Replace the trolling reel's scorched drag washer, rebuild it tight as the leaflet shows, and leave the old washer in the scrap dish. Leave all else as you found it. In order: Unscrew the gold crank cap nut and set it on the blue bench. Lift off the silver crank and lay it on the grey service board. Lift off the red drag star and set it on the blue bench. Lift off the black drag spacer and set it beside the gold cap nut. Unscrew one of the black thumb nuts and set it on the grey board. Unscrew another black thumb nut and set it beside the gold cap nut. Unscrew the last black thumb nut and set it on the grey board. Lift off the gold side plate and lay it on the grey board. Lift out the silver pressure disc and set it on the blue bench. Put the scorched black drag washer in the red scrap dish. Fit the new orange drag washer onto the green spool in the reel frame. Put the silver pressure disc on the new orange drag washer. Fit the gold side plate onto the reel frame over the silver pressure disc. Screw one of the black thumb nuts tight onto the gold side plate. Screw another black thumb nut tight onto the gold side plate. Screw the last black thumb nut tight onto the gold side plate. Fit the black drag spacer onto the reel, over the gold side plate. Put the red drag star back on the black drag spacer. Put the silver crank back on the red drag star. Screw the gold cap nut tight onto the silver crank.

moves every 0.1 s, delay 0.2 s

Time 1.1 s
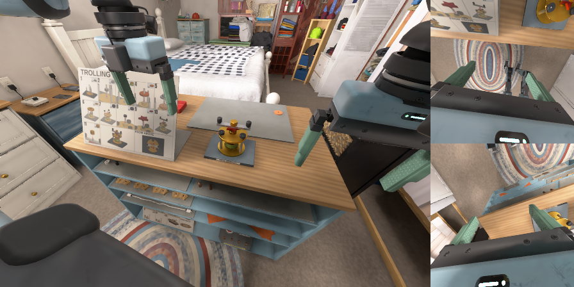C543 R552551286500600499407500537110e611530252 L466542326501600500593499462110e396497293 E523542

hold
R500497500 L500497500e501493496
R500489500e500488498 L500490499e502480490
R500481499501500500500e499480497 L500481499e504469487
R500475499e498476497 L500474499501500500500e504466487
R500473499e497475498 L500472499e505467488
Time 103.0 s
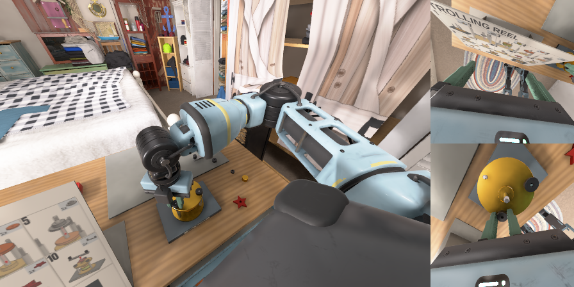C540 R474604305500600500600500490022e542542341 L398545250501600501578499562110e401491173 E462539

R501500500501443500500
R501500500501443500500
R501500500501443499500e500499500
R501500500501442499500
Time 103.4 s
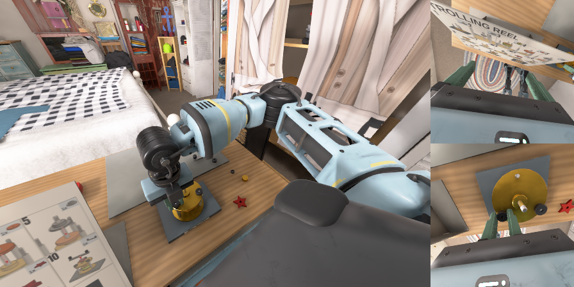C540 R474604305499600500576500565022e542542341 L398546250501600501578499562110e401491173 E462539

R501500500501442499500
R501500500501443499500
R501500500501443499500e499500500
R501500501501443500500
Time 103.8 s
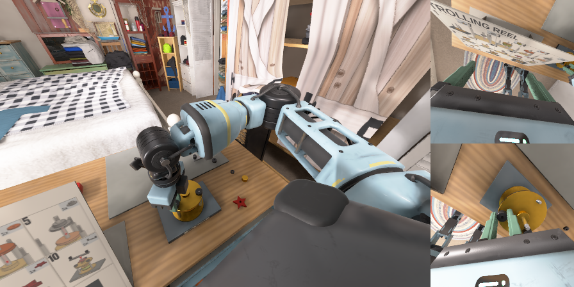C540 R474604305499600500500500600022e542543341 L397546250501600501578499562110e401491173 E462539

R501500501501443500500
R501500501502443500500e500499500
R501500501502444500500
R501500501502444500500
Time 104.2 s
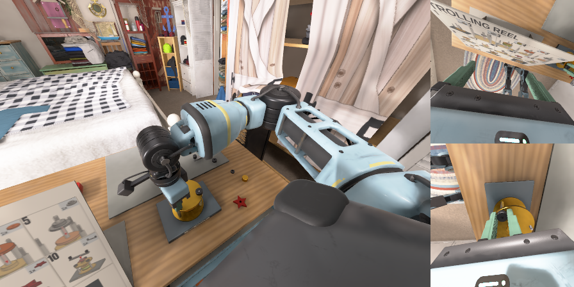C540 R474604305500600499432500573022e542544341 L398545250501600501578499562110e401491173 E462539

R501500501501443500500e501499500
R501500501501443500500
R501500501501444500500
R501500501501444500500
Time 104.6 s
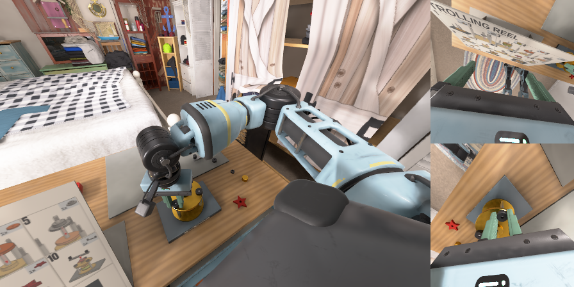C540 R474604305500600500400500496022e542543341 L398545250501600501578499562110e401491173 E462539

R500500501501443500500e500499500
R500500501501443500500
R500500501502444500500
R500500501502444500500
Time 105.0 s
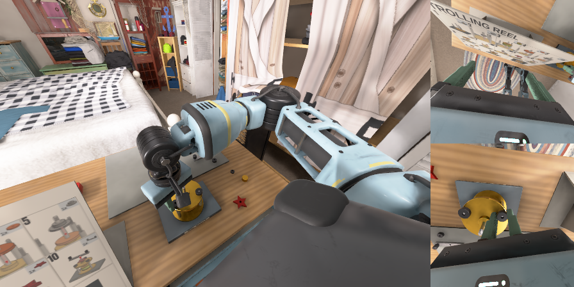C540 R474604305500600499446499416022e542544341 L398546250501600501578499562110e401491173 E462539

R500500501501458500500
R500500500501481499500
hold
hold
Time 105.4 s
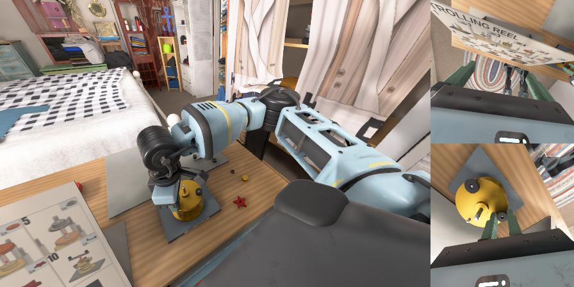C540 R474604305499600499512499401022e542545341 L398545250501600501578499562110e401491173 E462539

R500500500500524500515e500495500
R500500500500548500508
R500500500500556500500
R500500500500556501500
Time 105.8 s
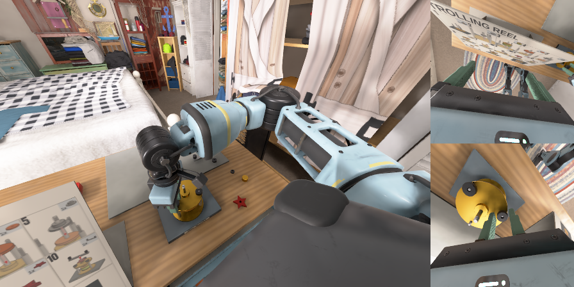C540 R474604305500600500488500401035e542544341 L398545250501600501578499562110e401491172 E462539

R500500500500557501500e501498500
R501500500499557500500
R500500500499556500500
R500501500499556500500e500498500
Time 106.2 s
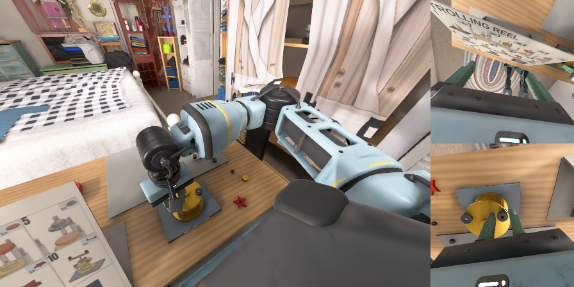C540 R474604305500600500417500444030e542544341 L398545250501600501578499562110e401491173 E462539

R500500500500556501500
R500499500500557501500
R500500500499557500500
R500500500499556500500e500498500
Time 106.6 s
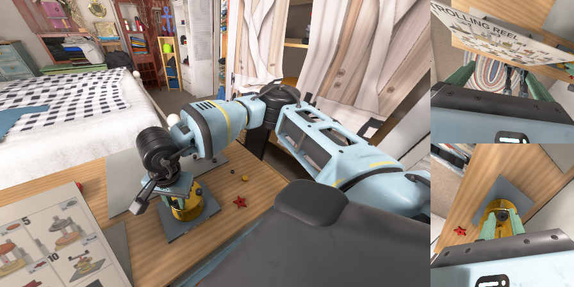C540 R474604305500600501403499525030e542543341 L398546250501600501578499562110e401491173 E462539

R500500500499556501500
R500500500500557501500
R500500500500557500500e499498500
R500500500499556500500
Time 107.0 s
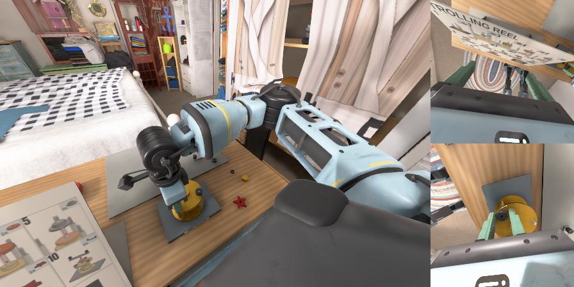C540 R474604305499600500455500589030e542543341 L398546250501600501578499562110e401491173 E462539

R500500500499556501500e499497499
R500500500499557501500
R500500500499556500500
R500500500499556500500
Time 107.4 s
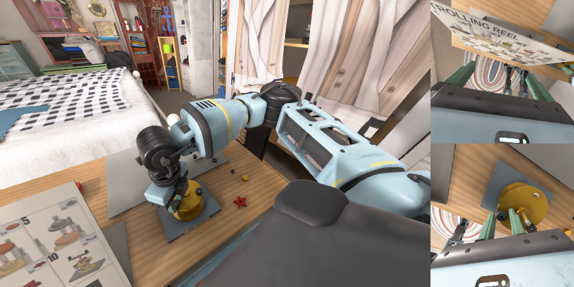C540 R474604305500600500528500596030e542542341 L398545250501600501578499562110e401491172 E462539

R500500500500556500500e498496499
R500500500500557500500
R500500500499554500500
R500500500499535500500
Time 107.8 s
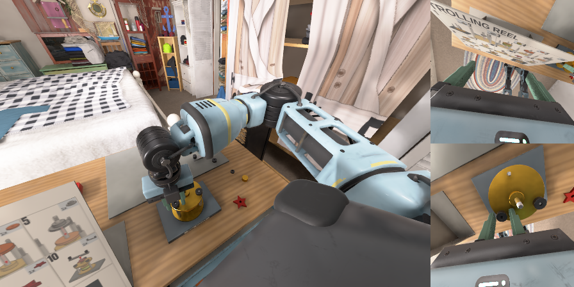C540 R474604305500600500595500532030e542542341 L398545250501600501578499562110e401491173 E462539

R500500500500513500487
hold
hold
R500500500500500500500
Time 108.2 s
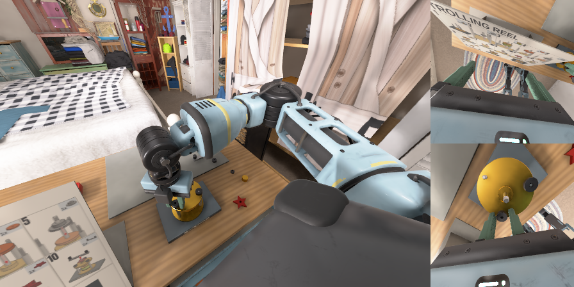C540 R474604305500600500600500490023e542542341 L398545250501600501578499562110e401491173 E462539

R500500500500497500500
R500500500500478500491e501496500
R501500500501457500500
R501499500501446499500
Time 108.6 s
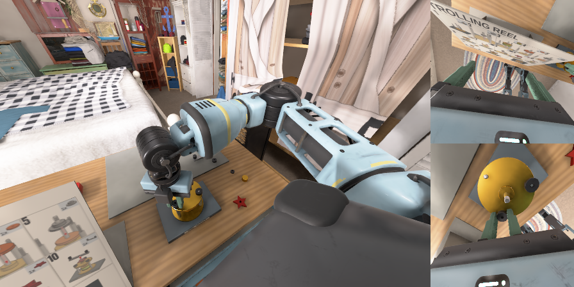C540 R474604305499600500600501496022e542542341 L398545250501600501578499562110e401491173 E462539

R501499500501444499500
R501499500501444499500
R501499500501443499500e499501500
R501499500501443499500
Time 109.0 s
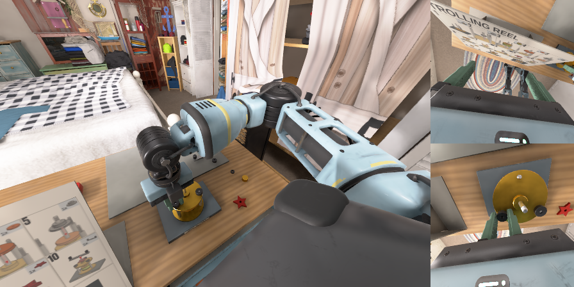C540 R474604305499600500572500569022e542542341 L398546250501600501578499562110e401491173 E462539

R501499500501444499500e500498500
R501499500501444500500
R501499500502443500500
R501498501502444500500
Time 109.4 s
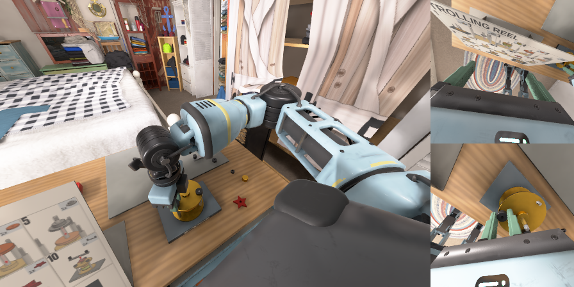C540 R474604305500600499495501600022e542543341 L398545250501600501578499562110e401491172 E462539

R501498501501444499500e500497500
R501498501501444499500
R501498501502444500500
R501498501502443500500
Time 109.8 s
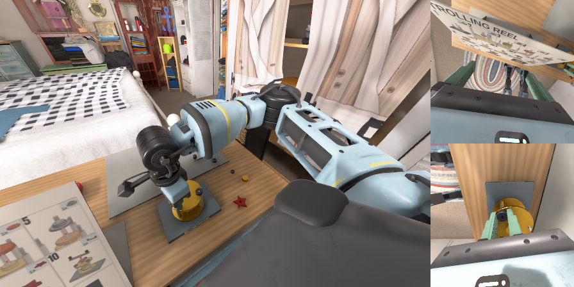C540 R474604305500600499422500562022e542543341 L398546250501600501578499562110e401491173 E462539

R501498501501443500500
R501498501501443500500e501497500
R501498501501443500500
R500498501501444500500
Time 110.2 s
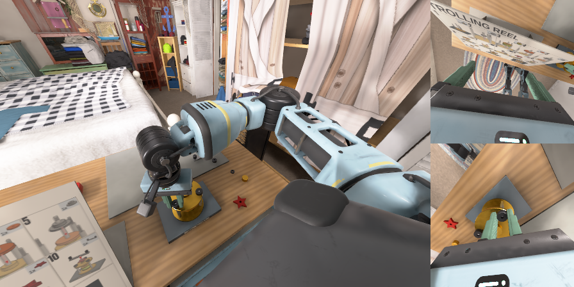C540 R474604305500600499402500481022e542544341 L398546250501600501578499562110e401491173 E462539

R500497501501444500500
R500498500501444500500e500498500
R500500500501443500500
R500500500501444500500
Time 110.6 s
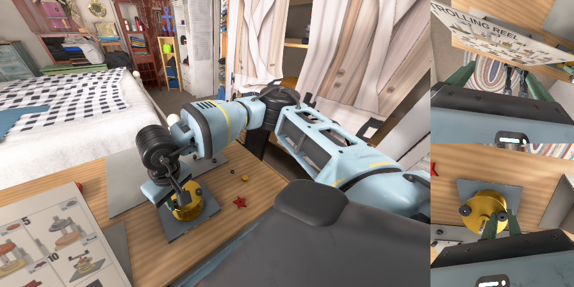C540 R474603305500600500449500414022e542544341 L397546250501600501578499562110e401491173 E462539

R501500500501463500500
R500499500501486500500
R500499500500497500500
hold
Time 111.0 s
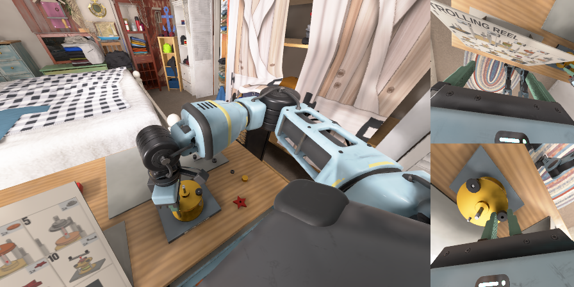C540 R474604305499600500512500401022e542545341 L397546250501600501578499562110e401491173 E462539

hold
R500493500500503500500
R501484501500507500500
R507477505500519500500
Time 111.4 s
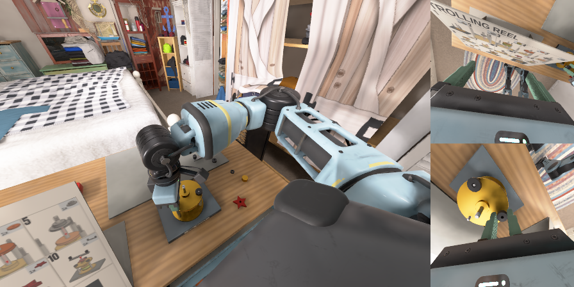C540 R474603305499600500513500401022e542544341 L397546250501600501578499562110e401491173 E462539

R515476511500533500500e519484502
R525480518499542500500e532485503
R534486525499546500500
R540493530499546500500
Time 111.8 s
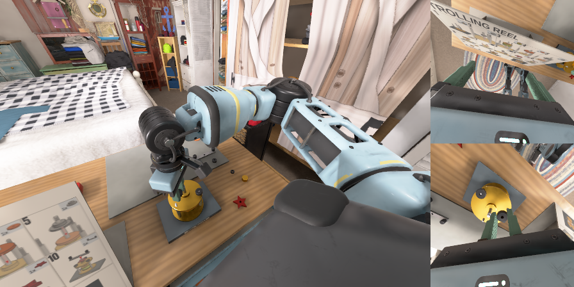C540 R478593308499600501476500403022e546539342 L398546250501600501578499562110e401491173 E462539

R542498532499545500500
R542501532500545500500e552503495
R541503531500545500500e550502492
R539508529499546500500e545505489
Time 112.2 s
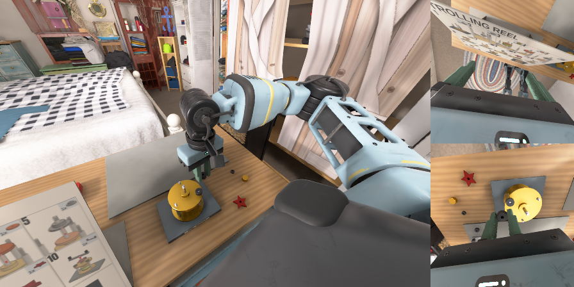C540 R496591321499600500419499441022e567538342 L398545250501600501578499562110e401491172 E462539

R536515527499547500500
R529527523500548500500
R522539517500547499500
R515545512500545500500
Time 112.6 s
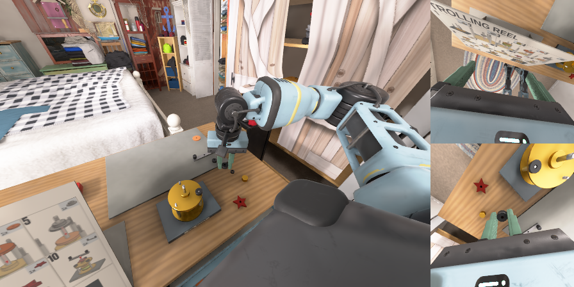C540 R510594333499600500400499499022e588541338 L398545250501600501578499562110e401491172 E462539

R510547508500542500500
R507542506500534500500e503511499
R505534504500525501500e501508499
R503524502500514501500e501506499
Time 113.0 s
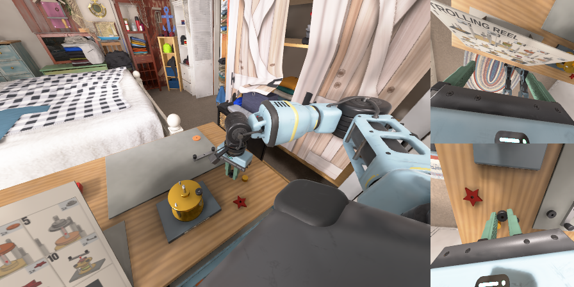C540 R518616338500600500426500567022e594548336 L398545250501600501578499562110e401491173 E462539

R501518501500505500500
R500514500
R500511500
R500506500
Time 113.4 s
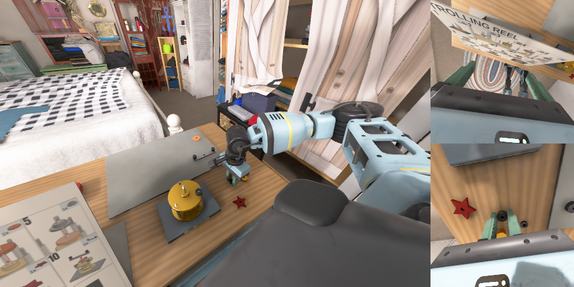C540 R519626340500600500439500580022e594552336 L397546250501600501578499562110e401491173 E462539

hold
hold
R500502500500500500500
R500500500
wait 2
